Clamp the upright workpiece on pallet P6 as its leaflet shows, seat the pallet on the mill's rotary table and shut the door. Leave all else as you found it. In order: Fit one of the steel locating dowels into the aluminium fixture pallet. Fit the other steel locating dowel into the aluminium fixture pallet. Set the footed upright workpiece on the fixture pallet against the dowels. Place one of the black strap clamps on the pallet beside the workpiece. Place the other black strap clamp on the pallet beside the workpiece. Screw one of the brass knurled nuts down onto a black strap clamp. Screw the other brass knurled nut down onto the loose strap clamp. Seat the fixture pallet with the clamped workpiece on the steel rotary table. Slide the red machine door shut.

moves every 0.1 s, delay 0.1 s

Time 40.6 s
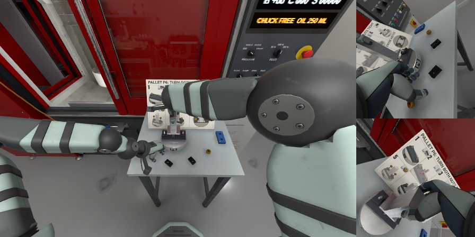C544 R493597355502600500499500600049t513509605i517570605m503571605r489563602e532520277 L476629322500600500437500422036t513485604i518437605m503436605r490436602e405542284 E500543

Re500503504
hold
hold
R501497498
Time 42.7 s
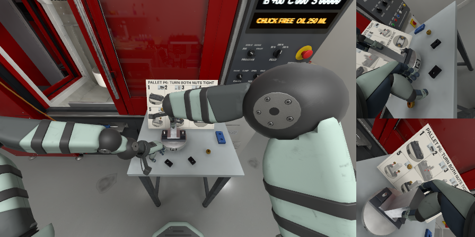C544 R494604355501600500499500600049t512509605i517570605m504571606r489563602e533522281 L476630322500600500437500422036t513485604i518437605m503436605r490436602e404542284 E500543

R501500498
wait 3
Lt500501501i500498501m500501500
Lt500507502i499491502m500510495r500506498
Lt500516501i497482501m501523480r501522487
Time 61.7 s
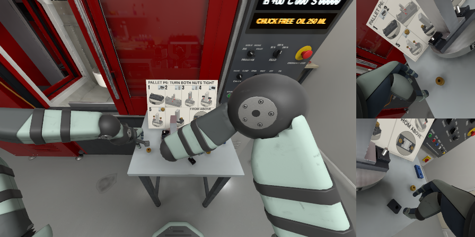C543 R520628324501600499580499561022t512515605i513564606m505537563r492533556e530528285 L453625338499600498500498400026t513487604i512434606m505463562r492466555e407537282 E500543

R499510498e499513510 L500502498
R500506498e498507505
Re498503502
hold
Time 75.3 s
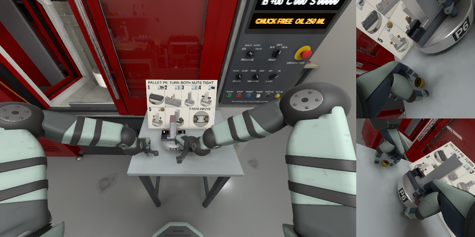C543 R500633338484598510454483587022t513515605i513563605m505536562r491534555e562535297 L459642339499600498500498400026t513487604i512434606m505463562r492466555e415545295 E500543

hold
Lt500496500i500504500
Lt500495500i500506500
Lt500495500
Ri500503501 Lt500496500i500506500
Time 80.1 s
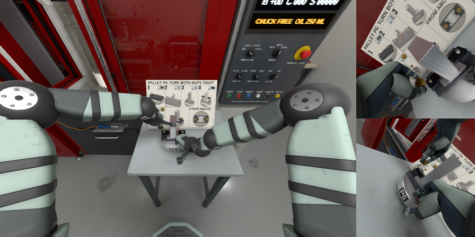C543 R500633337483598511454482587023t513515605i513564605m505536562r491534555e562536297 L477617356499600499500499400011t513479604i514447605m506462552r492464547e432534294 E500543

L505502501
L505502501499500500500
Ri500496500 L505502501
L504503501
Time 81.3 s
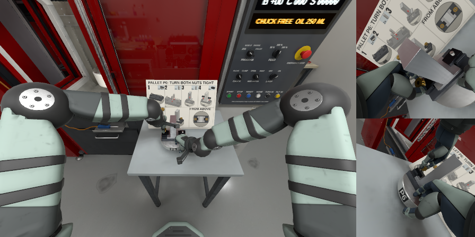C543 R500633337483598511454482587022t513515605i512564605m505536562r491534555e562536297 L480620357499600497500497400011t513478604i513447605m506462552r492464547e435535296 E500543

R503513497 Lt502491498i501508498
L500501499499500499500t500501500i500501500e496504502
R503514496 L500501499500500496500i500499500
R503515496i501496501 L499501498500500492500t500501500
L499500497500500490500t500501500i500500499
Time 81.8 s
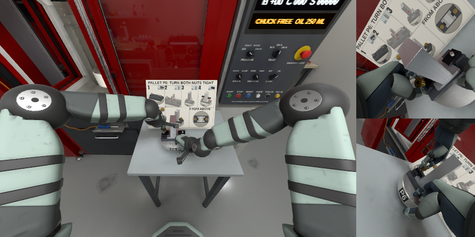C543 R500633337483598512454482587022t513515605i512564605m505536562r491534555e562536297 L480621356503600497500497400014t513479604i513445606m506462552r492464547e433536296 E500543

L499500497500500490500t500502500
R502515497 L499500498500500493500t500505500i501498499m500500501
Ri500495501 Lt500506500i501494500m500501504r500501504
Lt499504500i500494500m500501505
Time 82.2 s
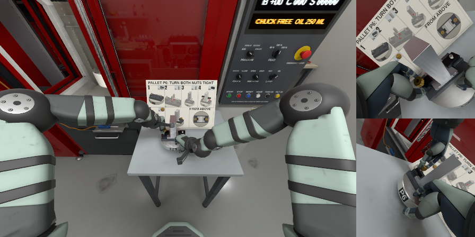C543 R500633337483598512454481587022t513515605i513564605m505536562r491534555e562536297 L480620355514599498500498400019t513482604i513440605m506462553r492464547e426538295 E500543

Lm500500505r500501504
Ri501495500 Li499499500m500500505r500501504
Lm500500505r500501504
L499502502i500501500r500501504
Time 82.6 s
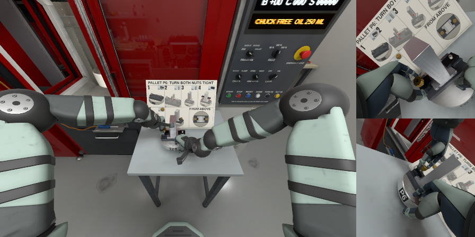C543 R500633338482598512454481587022t513515605i512564606m505536562r491534555e562536298 L480620356514599498500498400024t512485604i513435605m506463559r492465552e425538296 E500543

L499502502i500501500
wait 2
Ri501495500
hold
L500500499501500500500
Ri500496499 L500499495
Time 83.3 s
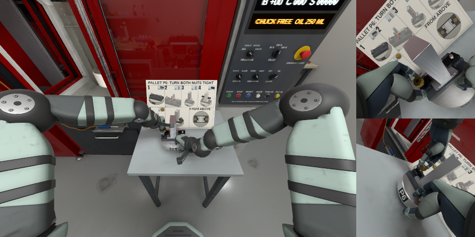C543 R500633338482598512454481587022t513515605i513563606m505536562r491534555e562536297 L480621356514599498500498400023t512485604i513436605m506463562r492466555e425539296 E500543

L502498492501500500500
L507499492
L509500491
L509501489i500505500
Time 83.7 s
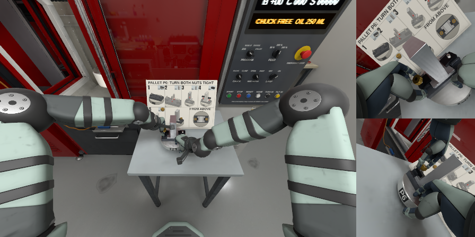C543 R500633337483598512454481587022t513515605i512563604m505536562r491534555e562536297 L481620353514599499500499400025t512485604i512432606m506463562r492466555e426537295 E500543

Ri501496501 L504501486i501507499
L498501484i501510499
L490501487i500511499
Ri500495501 L482501493i499510499
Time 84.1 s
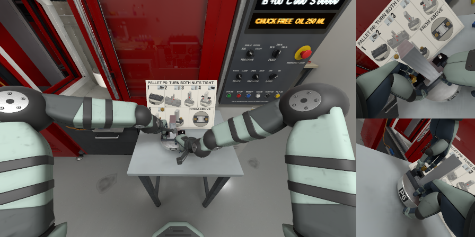C543 R499633337482598512454481587022t513515605i513564604m505536562r491534555e562536297 L483620348515599499499499400025t512485604i514432605m506463562r492466555e425536294 E500543

Ri500494501 L480501502
L484501510
L492502515i498497501
Ri501494501 L500502517i498494501
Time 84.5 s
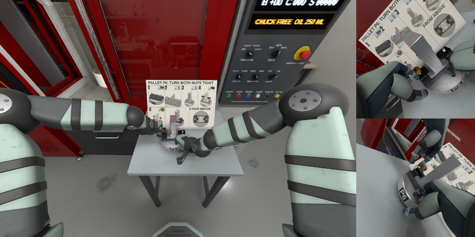C543 R500633338483598512454481587023t513515605i512565605m505536562r491534555e562536298 L477620348514599499500499400019t512485604i513445604m506463562r492466555e421536293 E500543

L506502515i498491502
Ri501494500 L512502511i499489501
L517502506i499489501
L518502499i500493500
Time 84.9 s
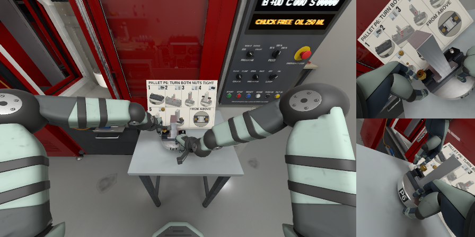C543 R500633338483598512454481587022t513515605i512563606m505536562r491534555e563536298 L478620353514599499501499400022t512485604i512439605m506463562r492466555e424537294 E500543

L514501493
L508499489i501502500e501500500
Ri500496500 L502500487i501504500
L496501485i501507500
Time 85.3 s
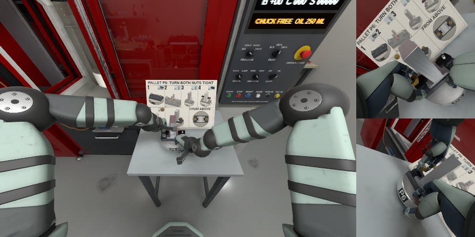C543 R500633337482598512454481587022t513515605i513563606m505536562r491534555e562536297 L483620351514599499500499400027t512485604i512429605m506463562r492466555e426537295 E500543

L490501488i500510500
L483501493i499512500
Ri500495500 L479501501i499509500
L481501510i498504500
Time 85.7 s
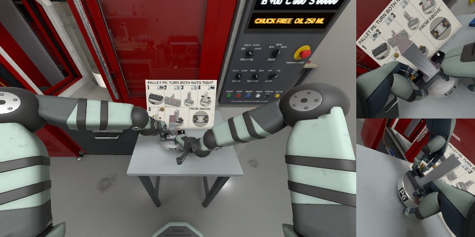C543 R499633337482598512454481587023t513515605i513565606m505536562r491534555e561536297 L481620346514599499499499400023t512485604i515437605m506463562r492466555e422536293 E500543

R502515498 L490502517i498499500
Ri501493500 L499502518i498495500
L506502515i498491501
L512502512i498489501
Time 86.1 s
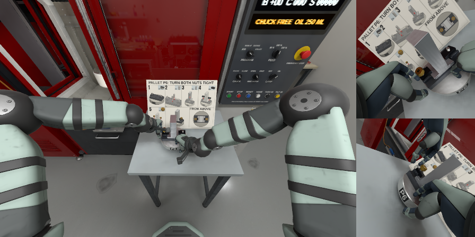C543 R500633338483598512454481587022t513515605i512564605m505536562r491534555e563536298 L477620351514599499500499400018t512485604i513447604m506463562r492466555e421537294 E500543

L516501506i499488501
L519501499i500492500
L515501493
Ri501496500 L508500489i501502500
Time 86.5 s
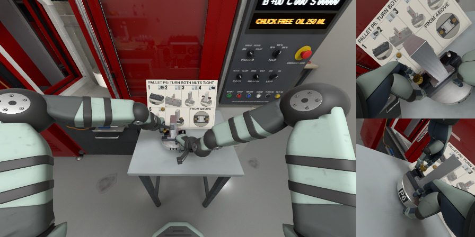C543 R500633338482598512454481587022t513515605i513562605m505536562r491534555e562536297 L481621353514599499500499400025t512485604i511431605m506463562r492466555e426538295 E500543

L501500488i501504500
L496501486i501507500
L490501488i500510500
L483501492i499512500
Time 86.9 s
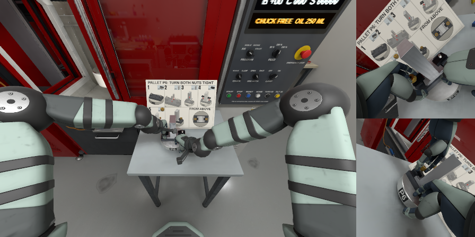C543 R500633337482598512454481587022t513515605i513564605m505536562r491534555e562536297 L483620348515599499499499400028t512485604i514427605m506463562r492466555e426536294 E500543

L480501501i498509499
L481501510
L490502516i498499500
Ri501493500 L498502518i498495501
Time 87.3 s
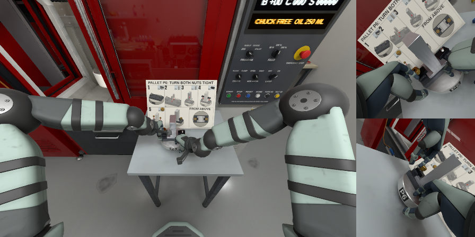C543 R500633338483598512454481587023t513515605i513565605m505536562r491534555e562536298 L478620348514599499499499400019t512485604i514444604m506463562r492466555e421536293 E500543

Ri501493500 L506502516i498492501
L512502512i499490501
Ri501493501 L515501510i499489501
Ri501494501 L513501510i500494501e507506507
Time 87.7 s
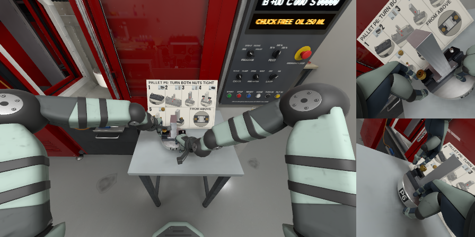C543 R500633338483598512454481587022t513515605i512563605m505536562r491534555e563536298 L478621353514599499501499400022t512485604i512439605m506463562r492466555e424537294 E500543

L506500509
Li501502500
Ri500494500
Li501503500
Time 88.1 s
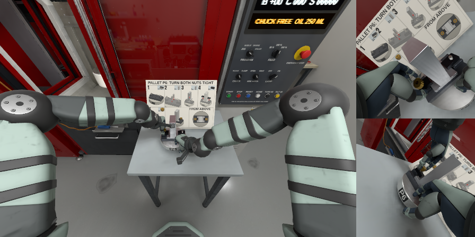C543 R500633338482598512454481587022t513515605i513564606m505536562r491534555e562536297 L480621356514599499500499400024t512485604i512433606m506463562r492466555e425539296 E500543

hold
hold
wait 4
Ri501494499 L499500495
L499500490
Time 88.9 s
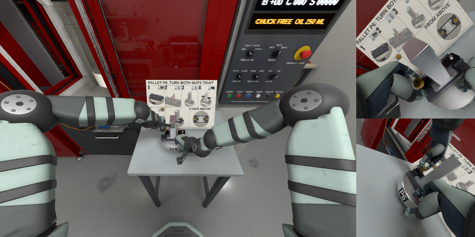C543 R500633338482598512454481587022t513515605i512564606m505536562r491534555e562536297 L480621356514599499500499400023t512485604i513436606m506463562r492466555e425539296 E500543

L503500490
L508501491500500500500
L509501489
L506501487i500507499
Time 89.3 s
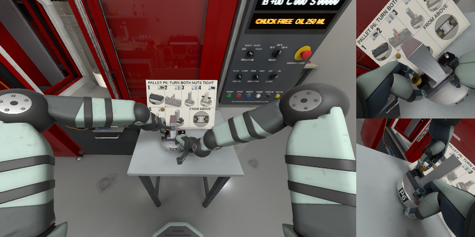C543 R500633337483598512454481587022t513515605i513563605m505536562r491534555e562536297 L482621352515599500500499400026t512485604i512431606m506463562r492466555e426538295 E500543

Ri500495501 L501501485i500509499
L494501485i500511499
L486501490i499510499
L481501497i499507499
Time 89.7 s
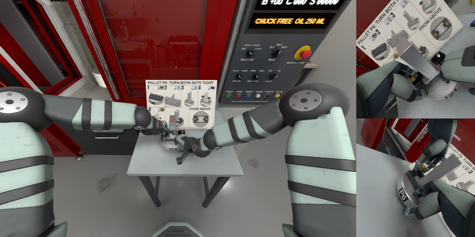C543 R499633337482598512454481587022t513515605i513564605m505536562r491534555e562536297 L483621347515599500499500400023t512485604i514436605m506463562r492466555e425536294 E500543

L484501507i499501499
L489502513i499499500
Ri501493500 L497501516i499495501
L503501515i499492502
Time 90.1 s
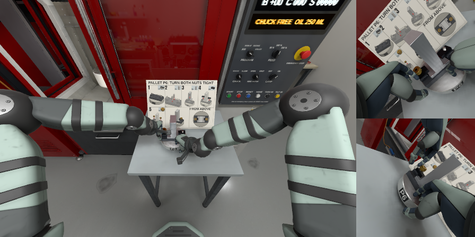C543 R500633338483598512454481587022t513515605i512564606m505536562r491534555e562536298 L477621349514599500500500400019t512485604i513444604m506463562r492466555e421537293 E500543

L510501512i500490502
L515501508i500491501
L518501502i501493500
L516501496
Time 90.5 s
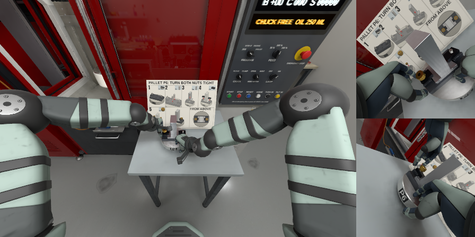C543 R500633338483598512454481587022t513515605i512563605m505536562r491534555e563536298 L479621353514599500501499400024t512485604i511434606m506463562r492466555e424538295 E500543

Ri501495500 L511500491
L505500488i501504500
L500500485i500506500
L494501486i500509500
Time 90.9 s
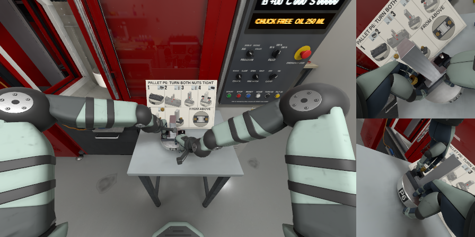C543 R500633337482598512454481587022t513515605i513563605m505536562r491534555e562536297 L483621350514599499500499400027t512485604i513428605m506463562r492466555e426537295 E500543

L487501490i499511500
L481501497i499509499e483504496
L481501506
L487501513i498500500
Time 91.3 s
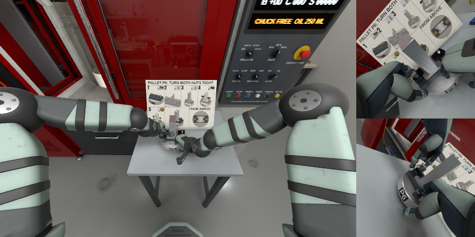C543 R499633338482598512454481587023t513515605i513565606m505536562r491534555e562536298 L479621346514599500499500400021t512485604i514440605m506463562r492466555e422537293 E500543

L496502516i498497501
L503502516i498494501
L510502513i499491501
L514501509i499490501
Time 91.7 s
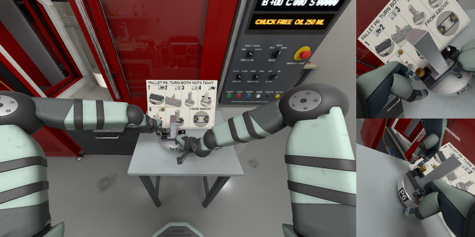C543 R500633338483598512454481587022t513515605i512564605m505536562r491534555e563536298 L477621351514599500500499400019t512485604i512444605m506463562r492466555e421538294 E500543

L519501503i500490501
L519501496
Ri501495500 L512501490
L505500487i501504500
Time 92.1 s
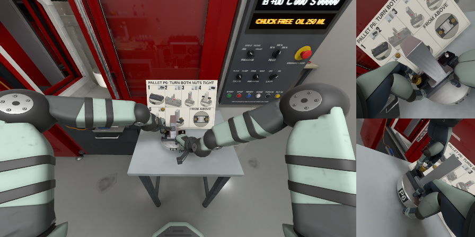C543 R500633338482598512454481587022t513515605i513563605m505536562r491534555e562536297 L482621352514599499500499400026t512485604i512430606m506463562r492466555e426538295 E500543

Ri500495500 L499500486i501506500
L494501486i500510500
L487501490i499512499
L481501496i499510499
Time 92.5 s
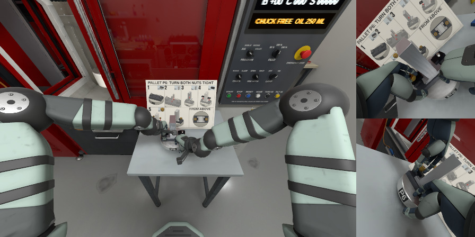C543 R499633337482598512454481587022t513515605i513564605m505536562r491534555e562536297 L483621347515599499499500400026t512485604i514430606m506463562r492466555e425537294 E500543

L481501506i499506499
L487501514i498501500
Ri501492500 L495502517i498498500
L503502516i498494501
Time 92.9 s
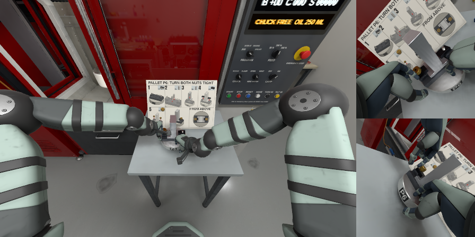C543 R500633338483598512454481587023t513515605i512565605m505536562r491534555e562536298 L477621349514599500500500400019t512485604i514445604m506463562r492466555e421537293 E500543

L510502513i499491501
L514501510i499490501
L515501510i499489501
L513501511500501499500i500495500
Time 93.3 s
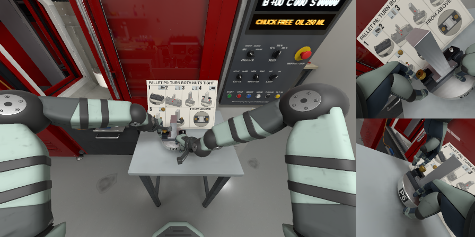C543 R501633338483598512454481587022t513515605i512563605m505536562r491534555e563536298 L478621353514599500501499400022t512485604i512438605m506463562r492466555e424538295 E500543

L505500508i501499500
Li501502500
Li501503500
hold
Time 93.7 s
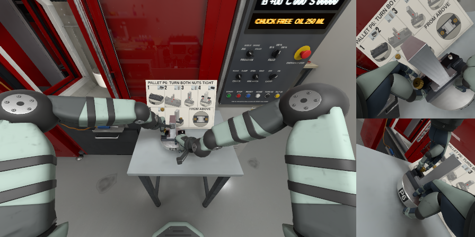C543 R500633338482598512454481587022t513515605i513563605m505536562r491534555e562536297 L480622356515599499500499400025t512485604i512433605m506463562r492466555e425539296 E500543

hold
L499500495
L498500490
L502500490e498500499
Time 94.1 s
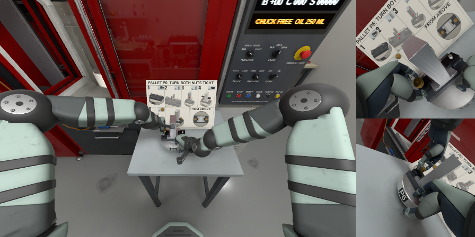C543 R500633338482598512454481587022t513515605i513563605m505536562r491534555e562536297 L480621355515599499500499400023t512485604i513436605m506463562r492466555e425539296 E500543

Ri501494500 L507501492i500502500e503502502
L509501490i500506500
L506501487i501508500
Ri500495500 L501501484i501511500
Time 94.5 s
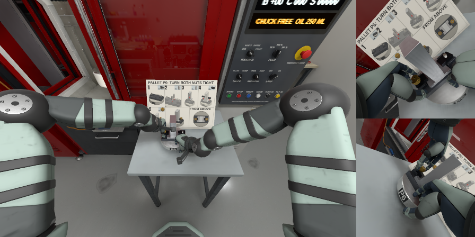C543 R500633337482598512454481587022t513515605i513563605m505536562r491534555e562536297 L482621352515599500501500400027t512485604i512429605m506463562r492466555e425538295 E500543

L494501484i500514499
L486501489i499515499
L480501497i499509499
L485501507i499500500
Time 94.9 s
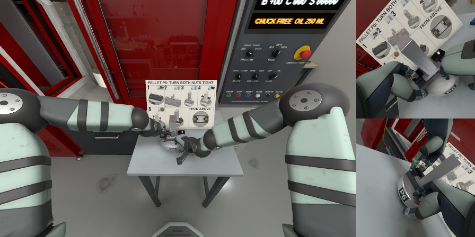C543 R500633337482598512454481587023t513515605i513565605m505536562r491534555e562536297 L480621346515599500500500400021t512485604i513440605m506463562r492466555e422537294 E500543

L491501513i499495500
L498501516
L503501515i500493501
L509501513i500492501
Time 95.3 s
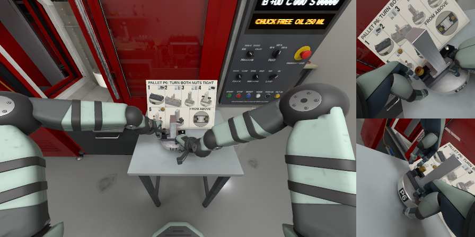C543 R500633338483598512454481587022t513515605i512564605m505536562r491534555e562536298 L476621350515599500500499400020t512485604i512442604m506463562r492466555e420538293 E500543

L514500509i501493501
Ri501494500 L517500502i501495501
L516501495i502499500
L511501490i501502500
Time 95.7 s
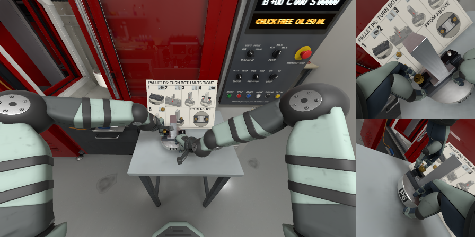C543 R500633338483598512454481587022t513515605i512563605m505536562r491534555e562536297 L480621353515599500501499400025t512485604i512432606m506463562r492466555e424539295 E500543

L506500487i501505500
Ri501494500 L499500485i500506500
L493500484i500509499
L485500489i499510499
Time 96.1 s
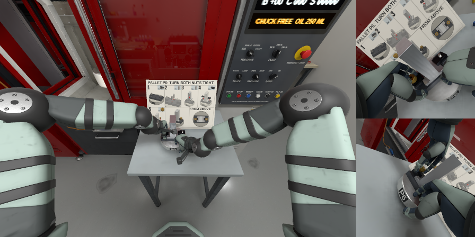C543 R500633337482598512454481587022t513515605i513563605m505536562r491534555e562536297 L483621348515599500500500400027t512485604i514429606m506463562r492466555e425537295 E500543

Ri500494500 L480500496i498508499
L482501507i498503500
L488501514
Ri501493500 L496501517i499498500e498507504
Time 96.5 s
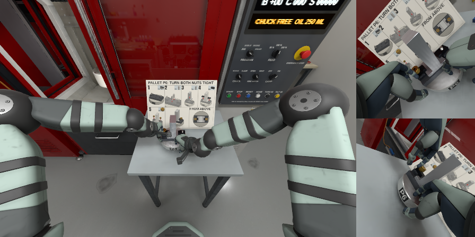C543 R500633338483598512454481587023t513515605i512564605m505536562r491534555e562536298 L477621347515599500500500400021t512485604i513440605m506463562r492466555e421537293 E500543

Ri501493500 L504500516i499496500e504507506
L509500512i500496500
L514500508i500495501
L517500502i501496501
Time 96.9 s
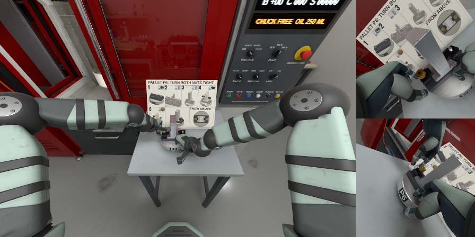C543 R500633338483598512454481587022t513515605i512563605m505536562r491534555e563536297 L477621352514599499501499400021t512485604i512439605m506463562r492466555e422539294 E500543

L517501496
L511500490i502503500
L506500486i501505500
L499500483i501506499
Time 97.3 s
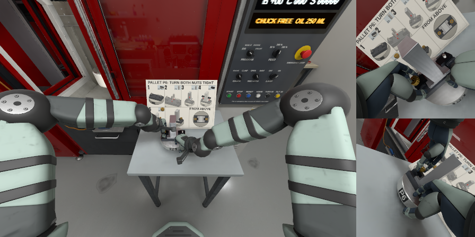C543 R500633337482598512454481587022t513515605i513563605m505536562r491534555e562536297 L482621352515599500500500400026t512485604i513431606m506463562r492466555e425538295 E500543

L493501483i500509499
L486500489i499507499
L480500496i498507499
Ri500493500 L481501507
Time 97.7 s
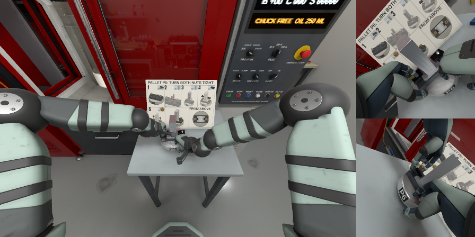C543 R499633337482598512454481587023t513515605i513564605m505536562r491534555e562536297 L481621346515599500500500400022t512485604i514438605m506463562r492466555e423537294 E500543

L488501514i499499500
L497501517i499497501
Ri501493500 L504500516
L510501512i500497501
